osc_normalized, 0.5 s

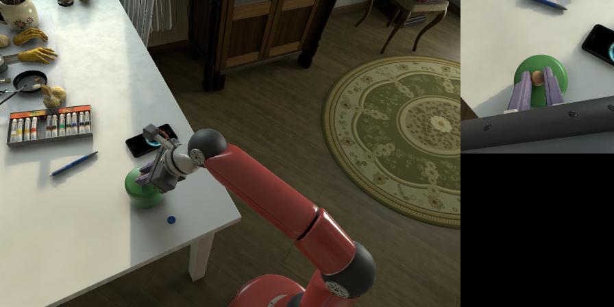R 502 290 102, 41 51 -76, 78 -63 0, 19. Camera 111 359 765, 45 -36 -82, -47 -88 13

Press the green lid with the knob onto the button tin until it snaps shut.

[-0.001, 0.002, 0.024, 0.007, -0.010, -0.002, 0.28]
